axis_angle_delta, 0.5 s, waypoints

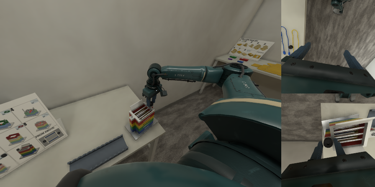R 409 -315 166, 0 1 -100, -20 98 1, 37. L 131 459 227, 0 0 -100, -100 0 0, 110. Base. Head -32 40. Camera 101 -45 578, 65 -41 -64, -53 -85 0

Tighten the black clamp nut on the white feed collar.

right position: 0.0 0.0 0.0; rotation: 0.00 0.00 -1.00 10.9; gripper: 2.3
base: 0.0 0.0 0.0
